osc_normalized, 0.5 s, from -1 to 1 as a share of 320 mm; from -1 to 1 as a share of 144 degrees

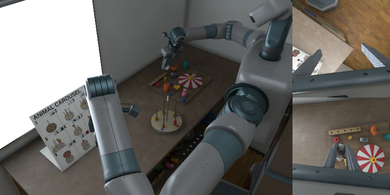R 613 -368 933, 32 -16 -94, -43 -90 1, 25. L 384 481 1154, 0 0 -100, -55 83 0, 128. Base. Camera 19 877 1818, 39 -67 -63, -86 -50 -1

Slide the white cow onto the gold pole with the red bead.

[-0.195, 0.366, 0.112, 0.000, 0.001, 0.278, 0.75, 0.000, 0.001, 0.000, 0.000, 0.000, 0.000, -1.00, 0.000, 0.000, 0.000]
